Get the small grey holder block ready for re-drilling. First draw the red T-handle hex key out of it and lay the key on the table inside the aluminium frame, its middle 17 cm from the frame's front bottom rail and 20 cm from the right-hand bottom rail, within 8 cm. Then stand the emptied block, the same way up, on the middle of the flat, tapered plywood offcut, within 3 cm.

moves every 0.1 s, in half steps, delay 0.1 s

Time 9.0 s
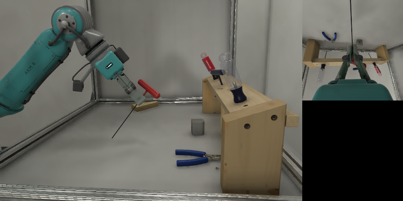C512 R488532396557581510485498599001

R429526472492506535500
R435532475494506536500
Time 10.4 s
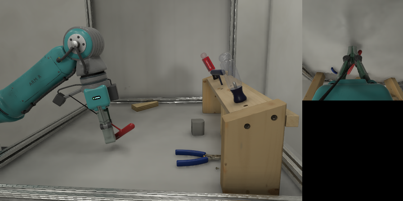C512 R471554390517599501489500599000

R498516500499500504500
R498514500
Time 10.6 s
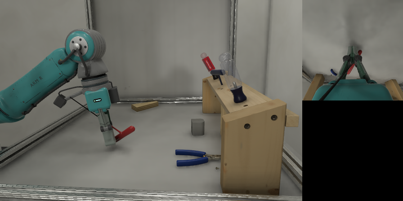C512 R471556390515599501489500599000

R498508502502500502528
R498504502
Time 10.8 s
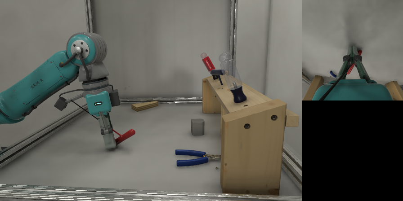C512 R471558390514599501489500599000

hold
hold
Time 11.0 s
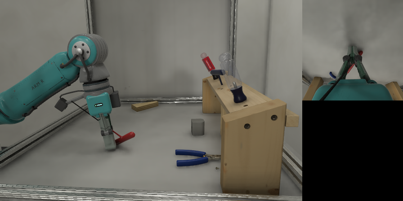C512 R471558390514599502489500599002

hold
hold
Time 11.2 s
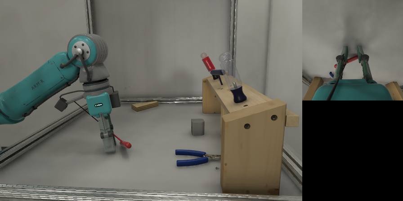C512 R471558390514599502489500599028

hold
hold
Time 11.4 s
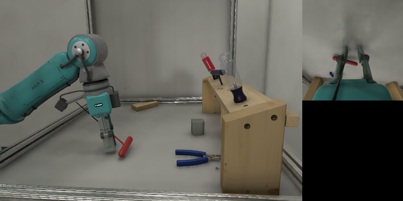C512 R471558390514599502489500599028

hold
hold
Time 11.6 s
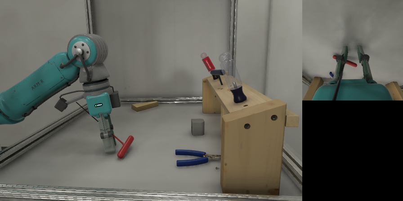C512 R471558390514599502489500599028

hold
hold
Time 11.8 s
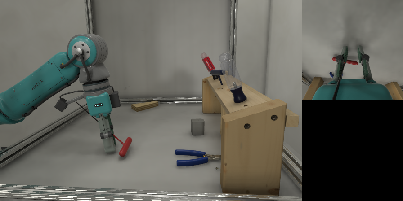C512 R471558390514599502489500599028

hold
hold
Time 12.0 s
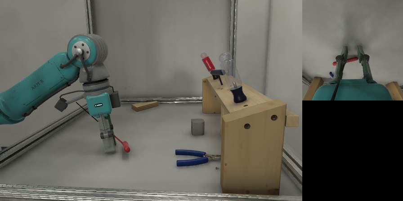C512 R471558390514599502489500599028

hold
hold
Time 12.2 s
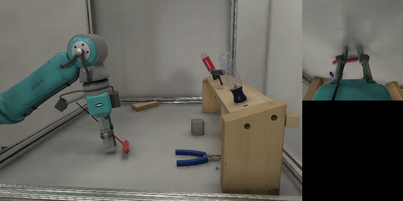C512 R471558390514599502489500599028

hold
hold
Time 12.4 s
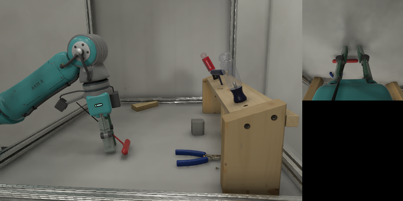C512 R471558390514599502489500599028

hold
R500494498500504500500
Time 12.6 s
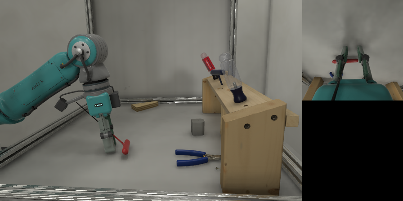C512 R471558390514599502489500599028

R500490498504510501500
R503492496508520503500
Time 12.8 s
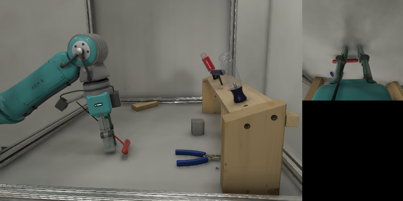C512 R472558390514599502492499600028

R505496497510528504500
R507496497510530504500
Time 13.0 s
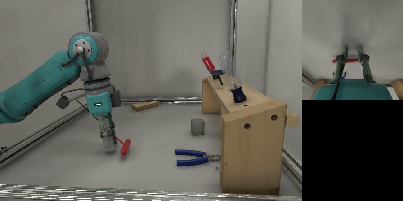C512 R472557390512599504501496600028

R507496495512532504500
R505496495512532504500
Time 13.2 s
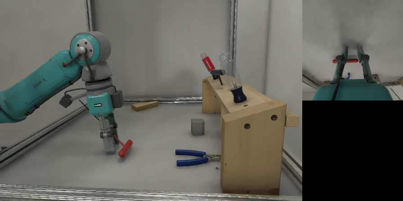C512 R473557389511599506512492599028

R505494495512532504500
R505496495512532504500
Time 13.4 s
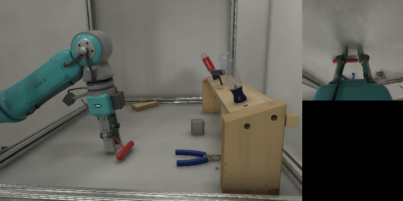C512 R474557389511599509525488596028

R507496495512532504500
R507496497512532504500
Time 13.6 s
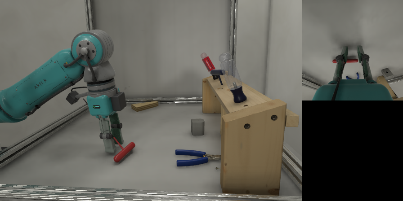C512 R474557388510599513537484592028

R505496495511532506500
R505496495511532506500
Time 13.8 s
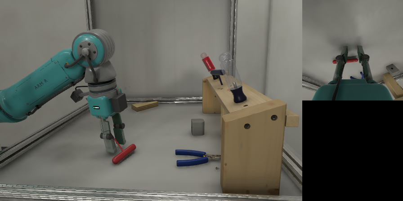C512 R475557388510598516548481586028

R507496495510532504500
R507496497510532504500
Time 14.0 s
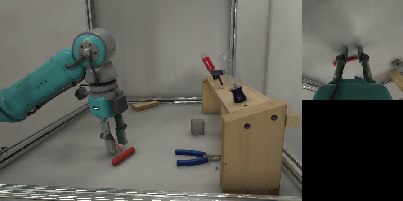C512 R476556387510598518559479578028

R507496495512532504500
R507494495512532504500
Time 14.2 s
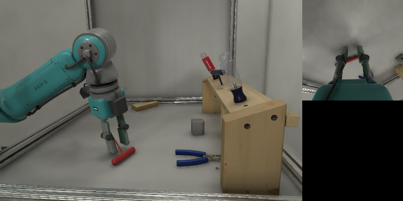C512 R477556387511597521568478569028

R505494495512532504500
R505496495512532504500
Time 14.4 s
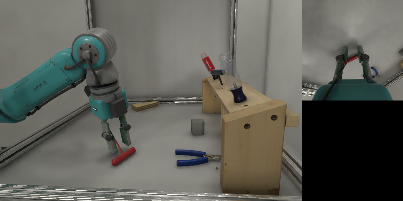C512 R478556386512596524577476559028

R507496495512532504500
R507494495510530504500
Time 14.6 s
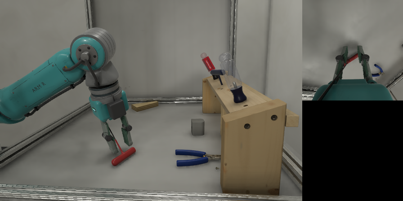C512 R479556386513596526584475548028

R505494495510528504500
R505496497508522501500
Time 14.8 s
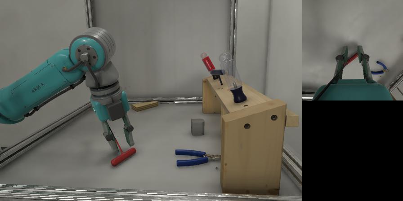C512 R480555385515595528589475538028

R502496498506516501500
hold
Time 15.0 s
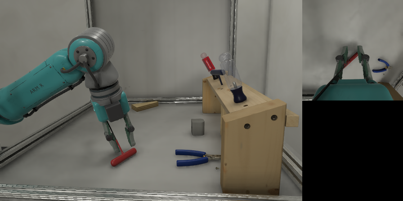C512 R480555385516594530592474530028

hold
hold
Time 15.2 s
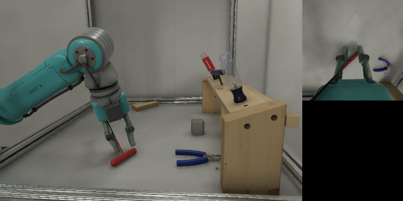C512 R480555385517594530593475528028

R491498503496496497500
R485500506493490495500
R474500508489482492500
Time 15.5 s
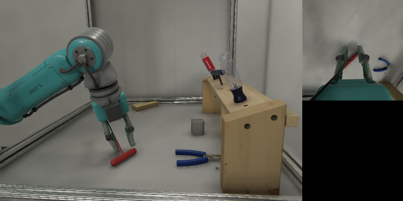C512 R480555385517594529592474529028

R466500509484476489500
R462502510482474487500
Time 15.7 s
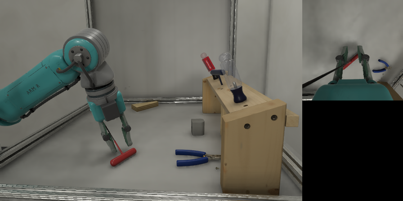C512 R477555386518595527589473536028

R462502512484474487500
R464500512485476490500
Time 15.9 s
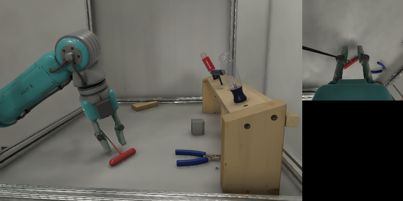C512 R473556387521595522584471546028

R464500510485478492500
R464498508487480492500
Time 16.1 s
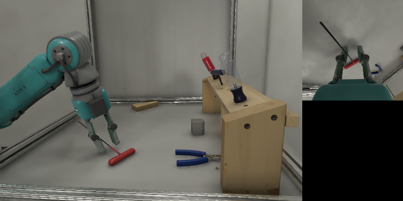C512 R469556388523596519578471556028

R466498509491482494500
R468498509491484494500
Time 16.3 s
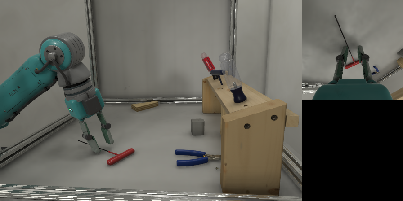C512 R466556389525596516572471563028

R468498509491484494500
R466498509493482495500
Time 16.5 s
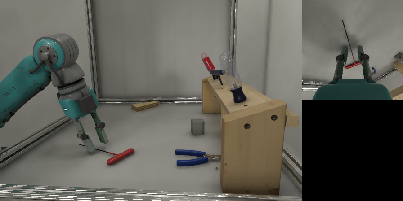C512 R462556390526596514567472568028

R468498507492484497500
R475498506492488497500
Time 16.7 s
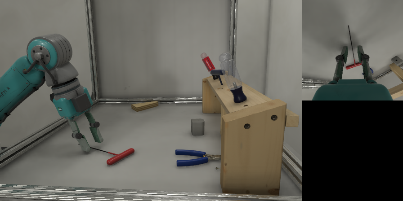C512 R459556391527595513562473574028

R485496506494492497500
R491498503
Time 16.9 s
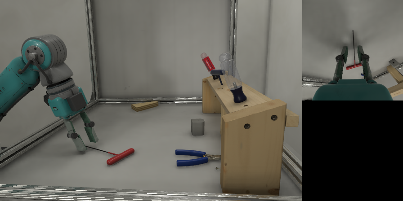C512 R456556391528595511558474577028

hold
hold
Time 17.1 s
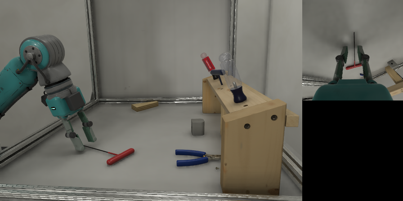C512 R455556392528595510557475578028

hold
R500488500498496498500
R504478503495490493538
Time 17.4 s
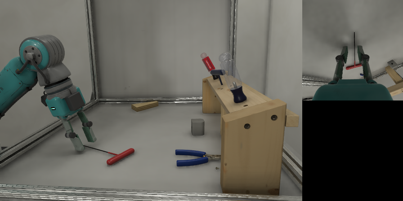C512 R455556391528595511557475578028

R515470507489484490500
R531468511486482488500
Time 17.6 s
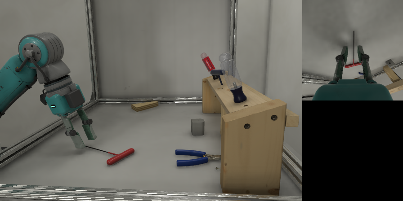C512 R456554392530595510553475581028

R556476519486482488500
R577488527486480488500
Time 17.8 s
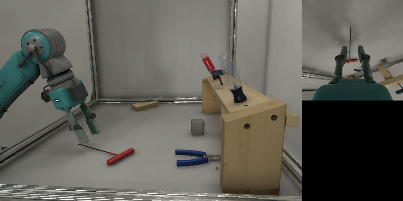C512 R459551393534594507546477586037

R590494531486480486500
R594496533486480486500
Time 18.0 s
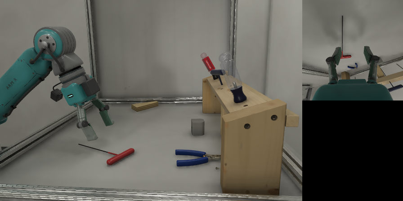C512 R467550396537593505539480590066

R596496534486480486500
R596496534486480486500
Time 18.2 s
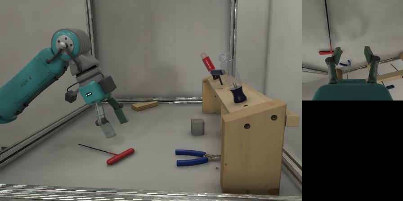C512 R478549399541591503531483594066

R596496534486480486500
R596496536486480484500
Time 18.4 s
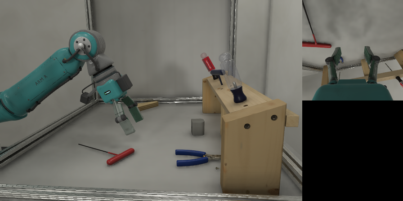C512 R489549403545589502523487596066

R594496533486482484500
R588496532488482486500
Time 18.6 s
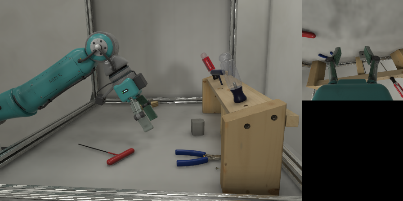C512 R499549407550587501515491598066

R577496527490484488500
R561496522492488489500
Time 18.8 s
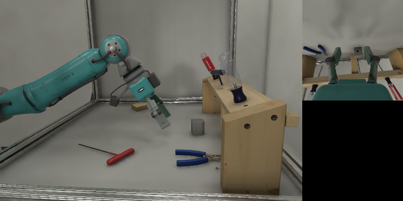C512 R509549411554584500507495600066

R540496515493492491500
R523498508497494495500
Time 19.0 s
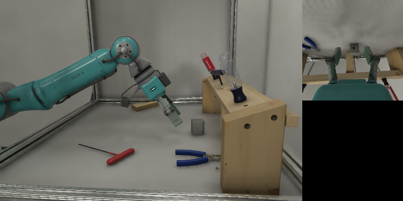C512 R517549414557582500502498600066

R510496504
hold
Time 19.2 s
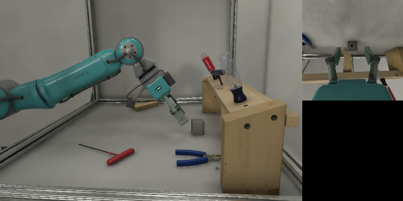C512 R520549415558581500500500600066

hold
hold
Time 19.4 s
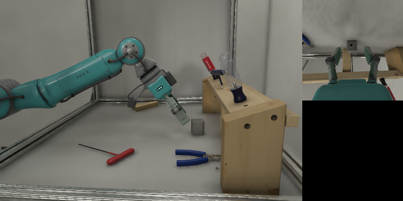C512 R520549415558581501500499600066

R504502499500500498486
R512506498
R523512498
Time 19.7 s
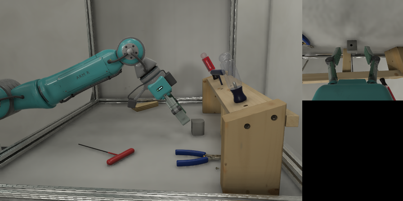C512 R521549415559581501500499600066

R531516499
R533518497498500500500
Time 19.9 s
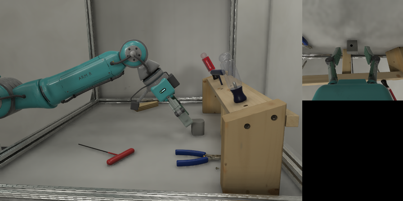C512 R523551415559581501500499600066

R529516497
R520510499
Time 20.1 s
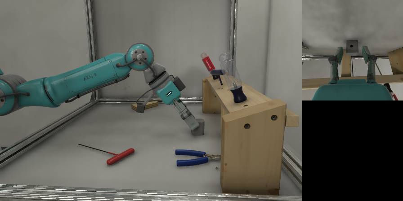C512 R527553414559581500500500600052

R512506500
hold
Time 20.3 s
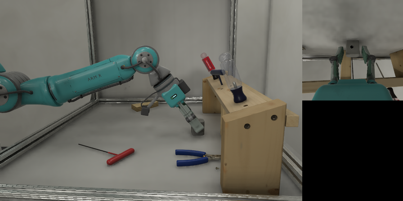C512 R530555414559581500500500600052

hold
R498496500
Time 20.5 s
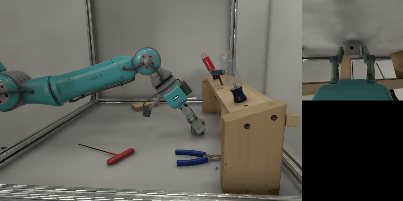C512 R531555414559581500500500600052

hold
R500496500500500500460
R498496500500500500460
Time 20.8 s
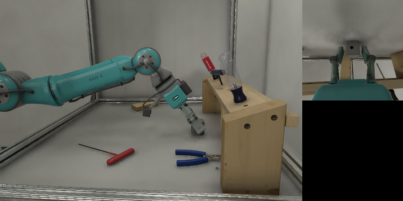C512 R531555414559581500500500600052

R498498500500500500460
R498498500
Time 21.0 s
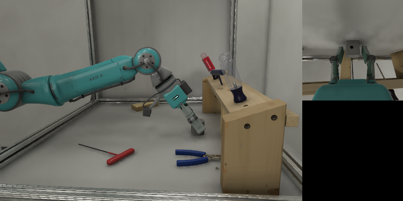C512 R531555414559581500500500600052

hold
R498496500500500500460
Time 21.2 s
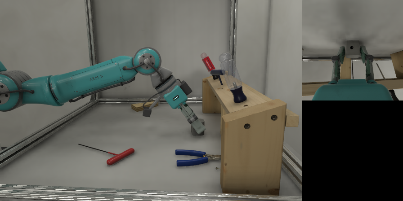C512 R531555414559581500500500600036

R498496500500500500490
R498496500500500498490
